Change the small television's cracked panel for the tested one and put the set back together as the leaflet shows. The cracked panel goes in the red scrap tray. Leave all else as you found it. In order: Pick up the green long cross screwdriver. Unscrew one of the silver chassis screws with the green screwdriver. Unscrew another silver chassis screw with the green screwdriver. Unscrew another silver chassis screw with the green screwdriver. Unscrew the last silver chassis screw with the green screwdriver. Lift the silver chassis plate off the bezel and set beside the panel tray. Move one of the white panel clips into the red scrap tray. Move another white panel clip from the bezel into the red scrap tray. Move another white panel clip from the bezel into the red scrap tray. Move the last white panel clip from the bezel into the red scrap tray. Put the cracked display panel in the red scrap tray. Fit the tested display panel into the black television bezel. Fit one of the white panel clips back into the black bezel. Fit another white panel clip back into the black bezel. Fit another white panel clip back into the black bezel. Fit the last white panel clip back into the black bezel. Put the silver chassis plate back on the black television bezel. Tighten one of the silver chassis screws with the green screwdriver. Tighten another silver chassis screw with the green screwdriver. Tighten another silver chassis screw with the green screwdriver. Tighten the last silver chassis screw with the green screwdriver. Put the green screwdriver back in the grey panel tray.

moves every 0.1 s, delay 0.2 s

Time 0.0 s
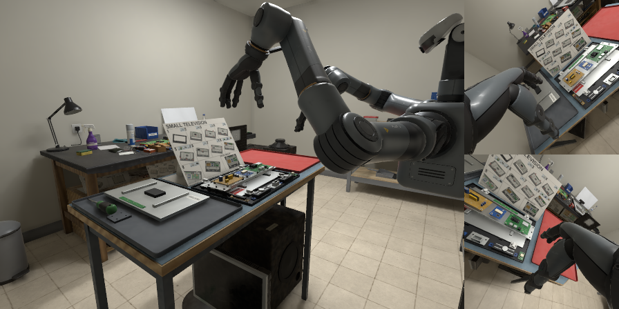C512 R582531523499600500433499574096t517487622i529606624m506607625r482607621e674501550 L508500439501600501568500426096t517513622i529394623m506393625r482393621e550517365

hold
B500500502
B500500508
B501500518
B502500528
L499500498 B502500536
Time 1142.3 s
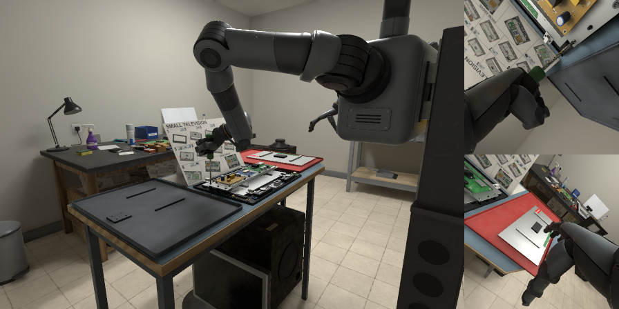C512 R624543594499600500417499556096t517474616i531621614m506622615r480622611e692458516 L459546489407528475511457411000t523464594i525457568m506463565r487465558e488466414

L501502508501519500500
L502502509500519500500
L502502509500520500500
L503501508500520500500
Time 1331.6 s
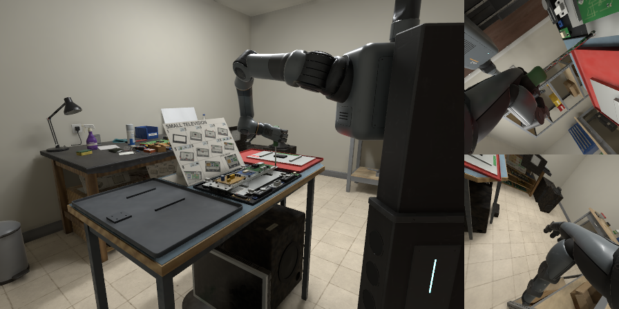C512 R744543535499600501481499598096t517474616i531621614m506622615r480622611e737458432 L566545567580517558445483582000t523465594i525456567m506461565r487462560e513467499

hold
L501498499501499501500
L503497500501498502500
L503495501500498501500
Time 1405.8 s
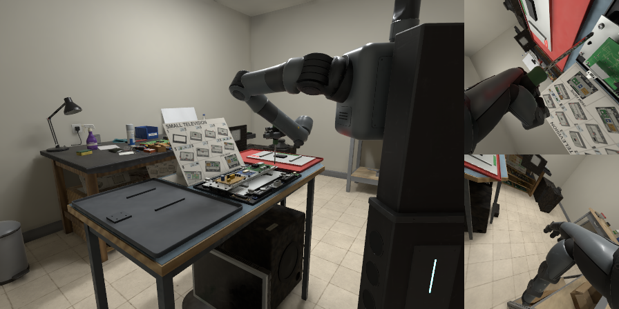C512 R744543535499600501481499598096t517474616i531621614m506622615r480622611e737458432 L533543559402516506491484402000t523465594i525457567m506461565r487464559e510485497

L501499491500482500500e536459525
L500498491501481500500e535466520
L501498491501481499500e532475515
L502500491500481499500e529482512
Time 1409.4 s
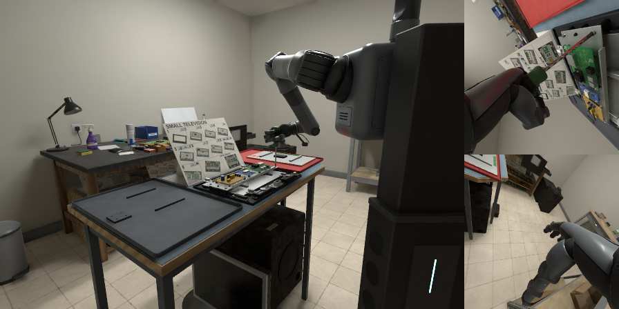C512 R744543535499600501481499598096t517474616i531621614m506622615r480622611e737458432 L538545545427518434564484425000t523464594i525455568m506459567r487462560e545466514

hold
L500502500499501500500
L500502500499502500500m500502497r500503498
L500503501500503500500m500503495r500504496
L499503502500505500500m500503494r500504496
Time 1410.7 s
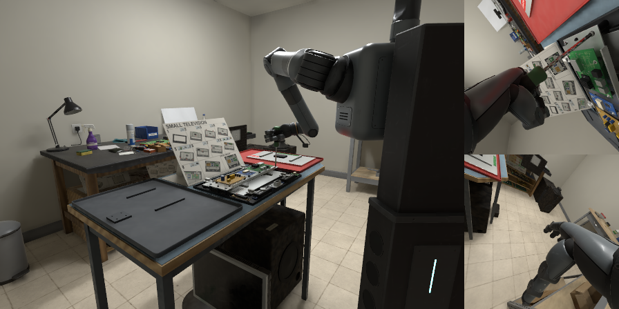C512 R744543535499600501481499598096t517474616i531621614m506622615r480622611e737458432 L536546548412518455542483411000t523465594i525456567m506461565r487464559e543462513

L497502509499518501500
L499502509499518501500
L499503509500519501500m500498500r500498501e490496497
L499503509500519501500m500497499r500496501e484501496
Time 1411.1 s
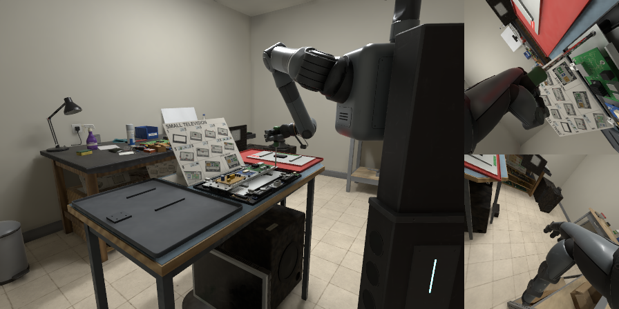C512 R744543535499600501481499598096t517474616i531621614m506622615r480622611e737459432 L534545553404518479518484403000t523465594i525456567m506461565r487464559e542458511

L500504508500516500500m500496499r500495501e481504495
L500504507500513500500m500497497r500495501e483506495
L500504504499508501500m500498496r500495501e490504497
Lm500499494
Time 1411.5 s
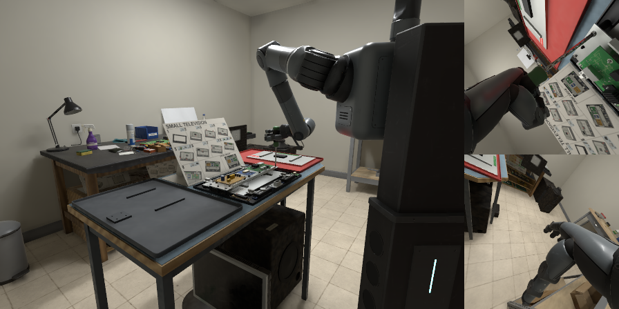C512 R744543535499600501481499598096t517474616i531621614m506622615r480622611e737458432 L534545558402518504493484401000t523464594i525456568m506459567r487463560e536457509

L501504500500501501500
hold
Lm500501498r500501499
L500504500499502501500m500502496r500501498
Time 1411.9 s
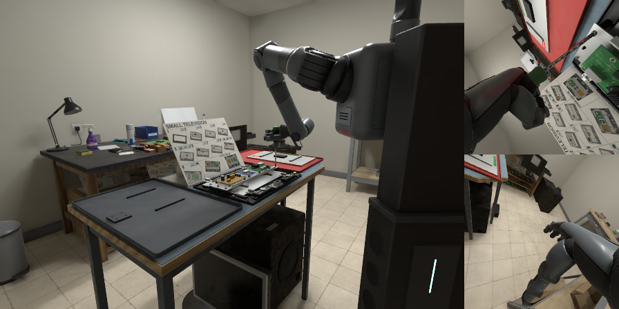C512 R744543535499600501481499598096t517474616i531621614m506622615r480622611e737458432 L534545559402518508489484402000t523464594i525455568m506459567r487462560e533457508

L500503504499508501500m500502495r500502497e493502498
L500502507500514501500m500502493r500500497e484504494
L501501508501517501500m500500493r500499497e480504491
L502501507501518501500m500499493r500497498e479504490
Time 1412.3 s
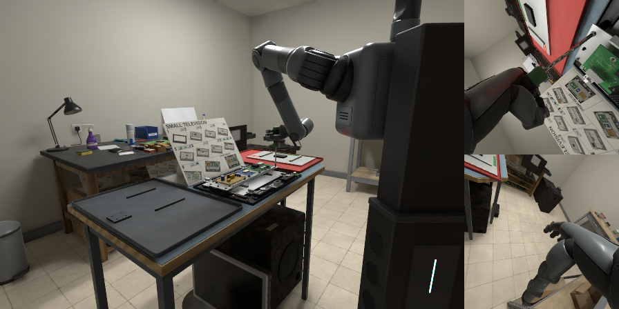C512 R744543535499600501481499598096t517474616i531621614m506622615r480622611e737458432 L534546560403518516481483403000t523465594i525457567m506461566r487464559e531457507

L503501507500519501500e479504489
L503502508500519501500e478505487
L504502508500519500500e477506485
L504502507500519500500e478505484
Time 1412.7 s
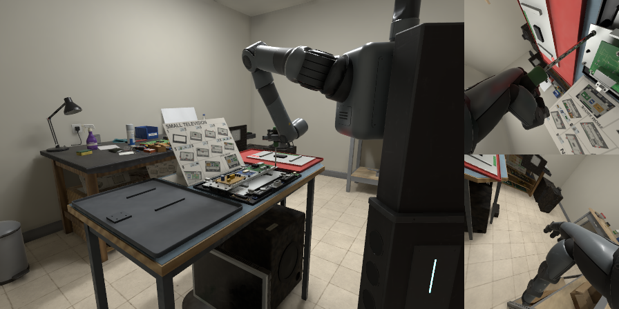C512 R744543535499600501481499598096t517474616i531621614m506622615r480622611e737458432 L536545565411518541456484412000t523465594i525457567m506461565r487464559e522458503

L504502507501518501500e480505485
L505502507501519501500e482504485
L506502506500519500500e482504484
L505502505500518500500e483505484
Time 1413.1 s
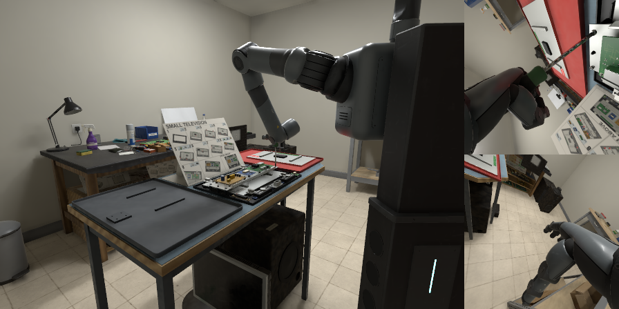C512 R744543535499600501481499598096t517474616i531621614m506622615r480622611e737458432 L538545569425518564434484427000t523465594i525457567m506461565r487464559e512460496

L502502503501511501500e489504490
hold
L500502500500502501500
hold
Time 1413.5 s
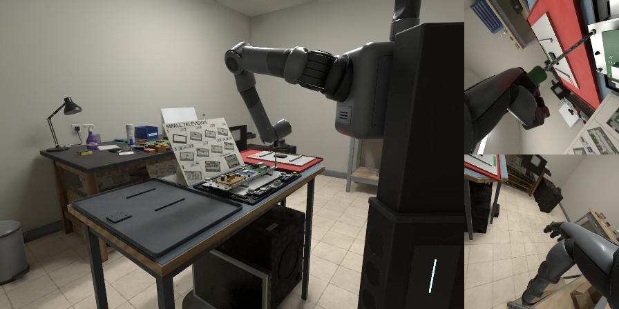C512 R744543535499600501481499598096t517474616i531621614m506622615r480622611e737458432 L541545571438518577421484441000t523465594i525456567m506461565r487464559e506461490

hold
L503502502501508500500e494504494
L507502503501516500500e488506487
L507502503501518501500e487506485
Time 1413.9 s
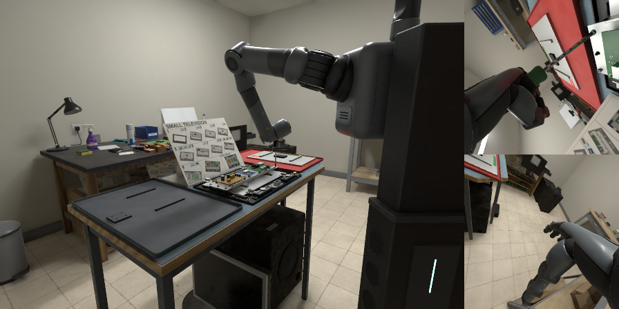C512 R744543535499600501481499598096t517474616i531621614m506622615r480622611e737458432 L541545572440518578420484443000t523465594i525457567m506461565r487464559e506461490

L507502503501519500500e488506485
L508501502500519500500e489505486
L508501502500519501500e491504488
L508501501501519500500e494504491
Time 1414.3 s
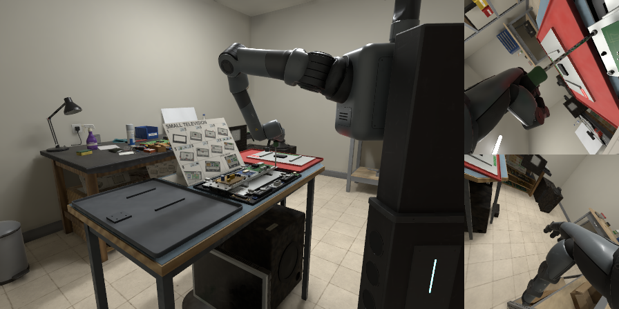C512 R744543535499600501481499598096t517474616i531621614m506622615r480622611e737458432 L545545574463517591408484465000t523465594i525457567m506461565r487464559e501464484

L507502499500519500500e496502494
L507502499500519500500e498500498
L509502500500519500500e501499502
L509501499500519500500e503497504
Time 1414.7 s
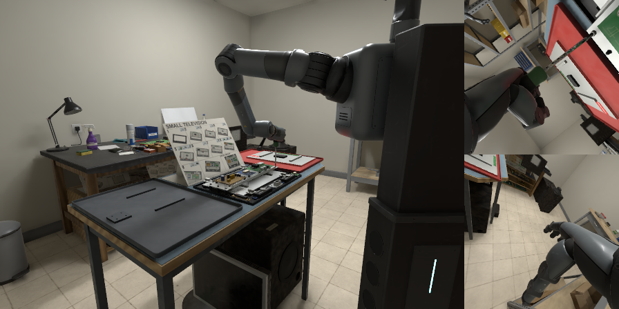C512 R744543535499600501481499598096t517474616i531621614m506622615r480622611e737459432 L550545574488517598402484491000t523465594i525457567m506461565r487464559e498465479

L508501499500518501500e505497506
L506501499500512500500e504498505
Le502499503
L500501499500502500500
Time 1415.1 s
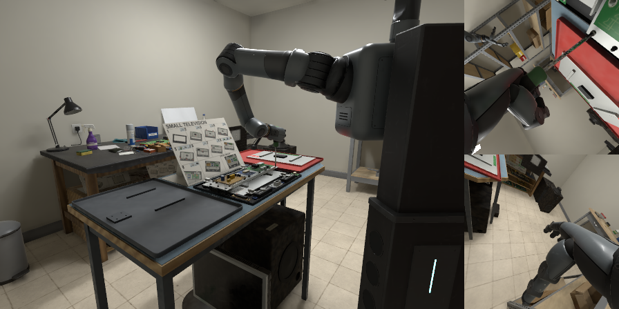C512 R744543535499600501481499598096t517474616i531621614m506622615r480622611e737458432 L555545574513517598403484516000t523465594i525457567m506461565r487464559e499464481

hold
hold
L504500499500509500500e502501504
L507500498501516500500e505501508
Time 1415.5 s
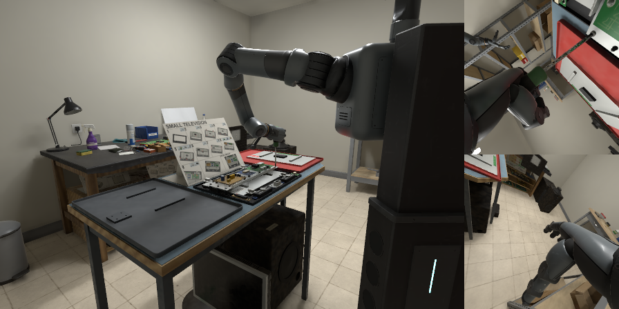C512 R744543535499600501481499598096t517474616i531621614m506622615r480622611e737458432 L555545574515517597403484518000t523465594i525457567m506461565r487464559e499464481

L508500497501519500500e508499512
L507501497500520500500
L507501496500520500500
L507501496500518500500
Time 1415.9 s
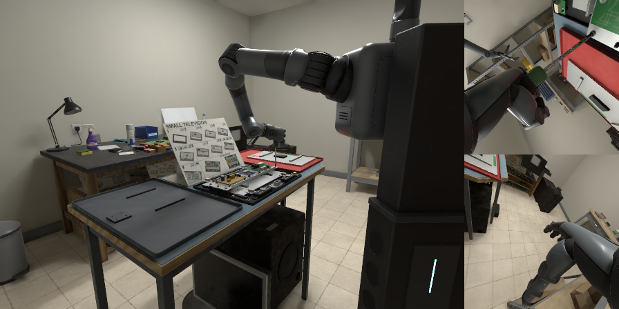C512 R744543535499600501481499598096t517474616i531621614m506622615r480622611e737458432 L558545573535517592409483538000t523465594i525457567m506461565r487464559e501464484

L504501497500512500500
hold
hold
L499500500501499500500
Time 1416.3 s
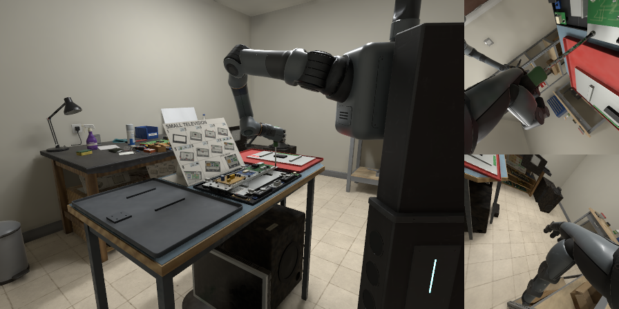C512 R744543535499600501481499598096t517474616i531621614m506622615r480622611e737458432 L561545572552518583418484555000t523465594i525457567m506462565r487464559e505464490

L498500501501496500500
L498498501500497500500
L498497500500498499500
L499495501501498499500
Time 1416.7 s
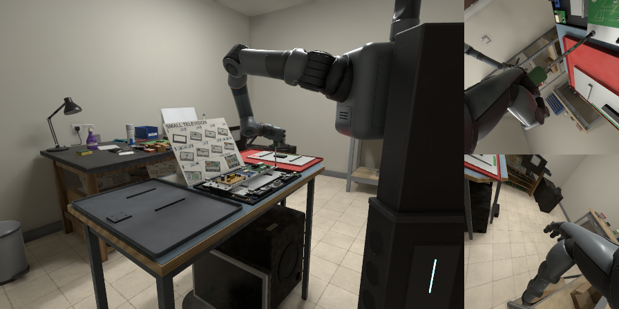C512 R744543535499600501481499598096t517474616i531621614m506622615r480622611e737458432 L561545572549518586416483551000t523465594i525457567m506461565r487464559e504464489

L499493500500497500500
L498491501500495501500
L496493502499492501500
L494494504499487501500
